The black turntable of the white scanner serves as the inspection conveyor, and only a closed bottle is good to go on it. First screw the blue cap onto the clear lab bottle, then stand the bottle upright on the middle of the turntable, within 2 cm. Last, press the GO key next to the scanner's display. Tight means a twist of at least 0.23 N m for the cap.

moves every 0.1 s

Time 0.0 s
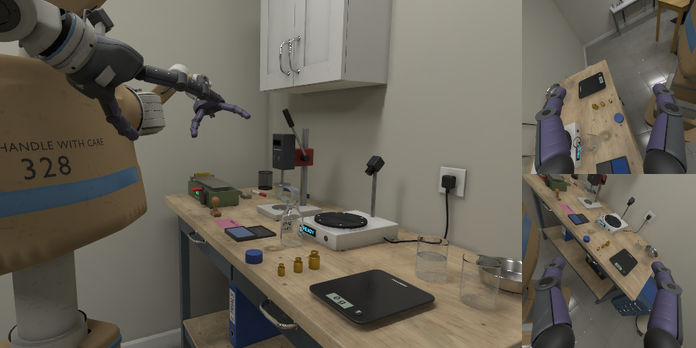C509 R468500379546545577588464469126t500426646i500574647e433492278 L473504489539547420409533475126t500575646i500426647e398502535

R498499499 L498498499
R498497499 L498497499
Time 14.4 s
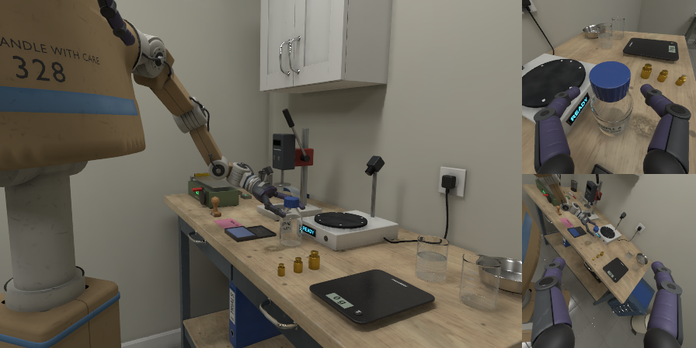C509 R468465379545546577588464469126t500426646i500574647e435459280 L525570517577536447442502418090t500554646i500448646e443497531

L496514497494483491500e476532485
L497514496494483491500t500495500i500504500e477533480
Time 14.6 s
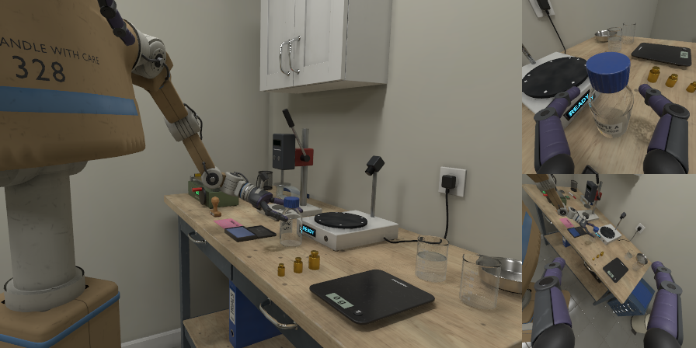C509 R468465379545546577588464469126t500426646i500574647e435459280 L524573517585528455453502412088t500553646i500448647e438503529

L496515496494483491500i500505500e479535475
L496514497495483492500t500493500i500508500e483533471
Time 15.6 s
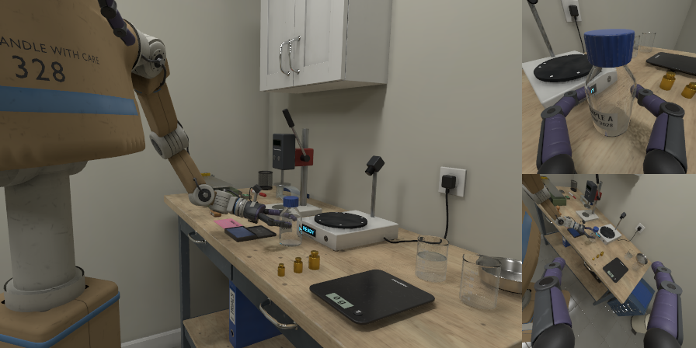C509 R468465379545546577588464469126t500426646i500574647e435459280 L524576516594518471471500404061t500541646i500463646e430516519

L499469495t500469492i500544484
L497467490
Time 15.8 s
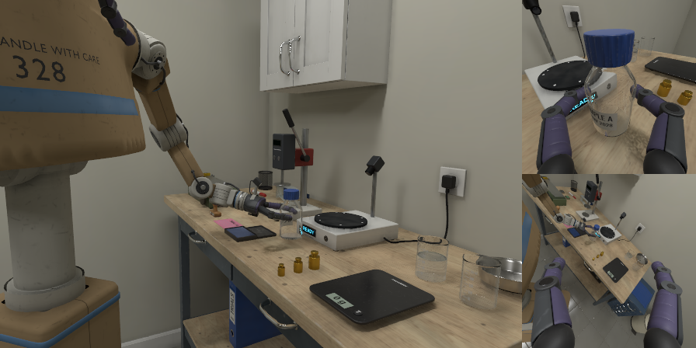C509 R468465380545546577588464469126t500426646i500574647e435459280 L524570515594518471471500404061t500541646i500463646e428511524

L497475491
L498488495
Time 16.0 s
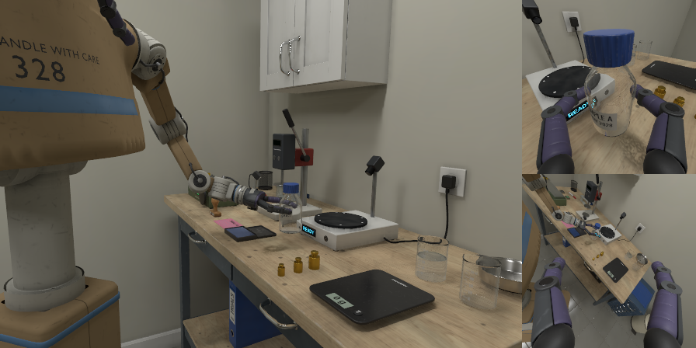C509 R467465379545545577588464469126t500426646i500574647e435459280 L523566514594518471471500404061t500541646i500463646e427505528

hold
hold
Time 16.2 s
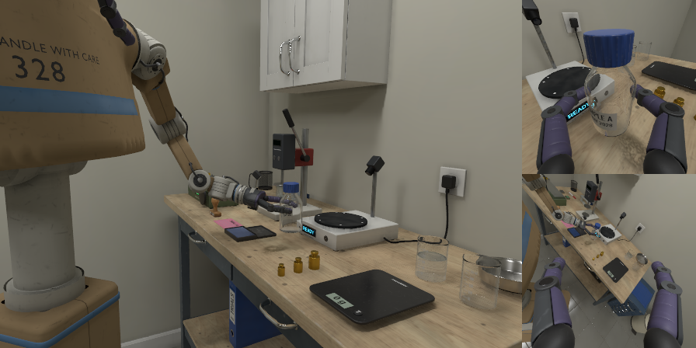C509 R468465379545546577588464469126t500426646i500574647e435459280 L523566513594518471471500404061t500541646i500463646e427505528

R500502503500500502500t500503500i500497500 L498495490501504499500
R501505507500499505500t500511500i500489500e506498506 L497493478502509499500
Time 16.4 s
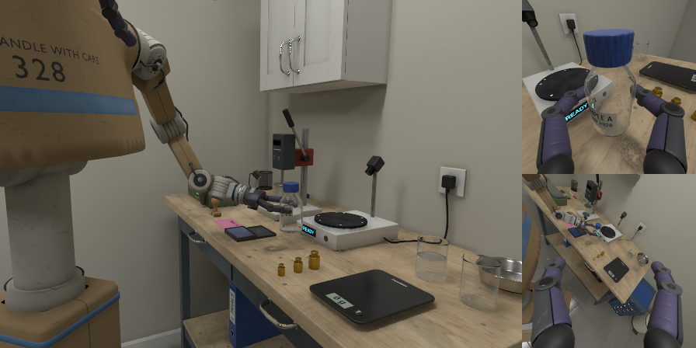C509 R468465381544547577589466469126t500427646i500572647e436459281 L523565511593517468467501406061t500541646i500463646e427505528

R503506509499499506500t500512500i500488500 L496491465503516499500
R503505508499500506500t500510500i500489500 L496489456504520499500
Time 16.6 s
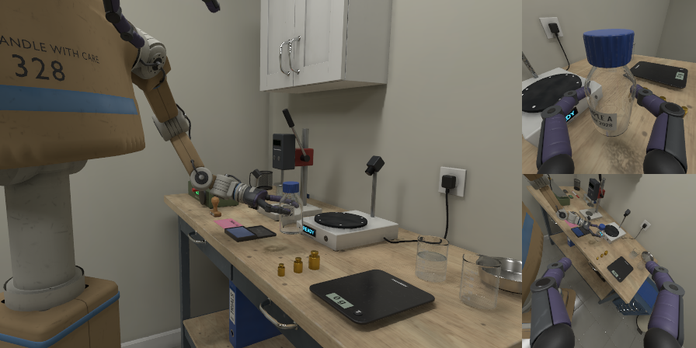C509 R469467383542549576591470470110t500437646i500563647e438458282 L523564503588518457456503410061t500541646i500463646e429503529

R503505508500500506500t500507499i500490499 L495489451505522500500
R503507509500499506500t500506500i500489500 L495489447505524500500
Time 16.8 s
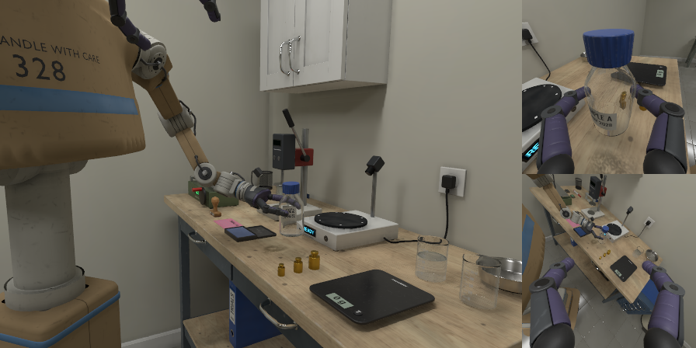C509 R470468385539551577592475470100t500441646i500557647e440458284 L522562492581520444442507419061t500541646i500463646e432500531

R506513514498499509500t500505500i500489500e512496512 L495489447505525499500
R510521519496500513500t500506500i500488500e516491520 L495489446505525499500
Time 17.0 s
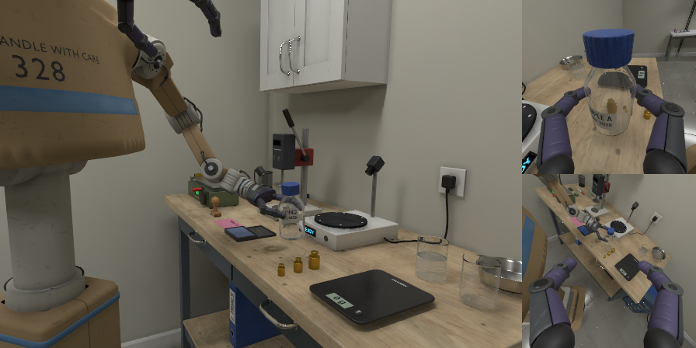C509 R472472388534556576594481471091t500444646i500551647e442458287 L521560480570521431429510431061t500541646i500463646e437497532

R512526521495502514500t500507500i500496500e518492523 L495491448505524499500
R512530519494503513500t500508500i500496500e516491524 L495491447505525499500
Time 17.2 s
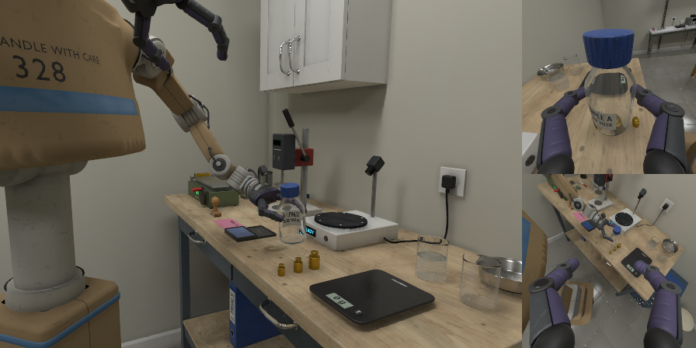C509 R475479393529562573595490471082t500448646i500547647e446456292 L520559468557523421418513444061t500541646i500463646e443496532

R512531515493503511500t500508500i500497500 L495491446506525499500
R512532512492503510500t500499500i500498500 L495492446506524500500
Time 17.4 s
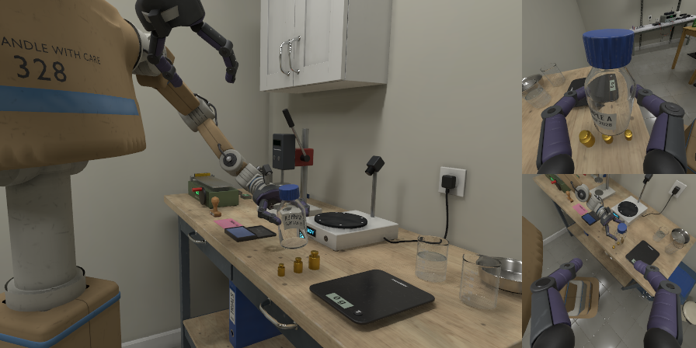C509 R478486396525568569595496469076t500453646i500545647e449454297 L519558457543526413410516460061t500541646i500463646e448495531

R512534509491504509500t500504500i500487499e513494525 L495493445506525500500
R513534506490505507500t500501500i500498500e511492524 L495493445505525500500
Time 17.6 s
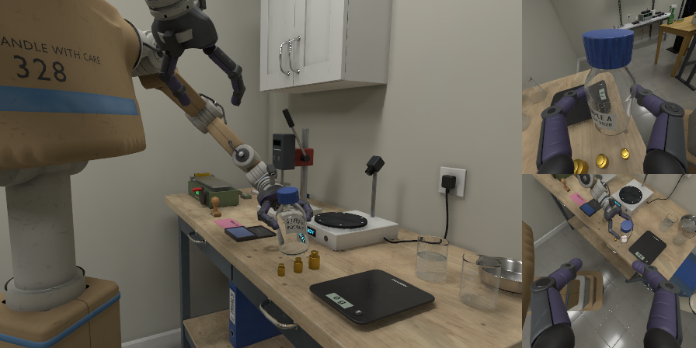C509 R481494398522575563594500467071t500453646i500540646e452454302 L518557445527530408404517478061t500541646i500463646e455496527

R513534503490506506500t500504500e510495523 L495494446505524499500
R513534500490506505500t500499500i500503500 L495495445506524499500
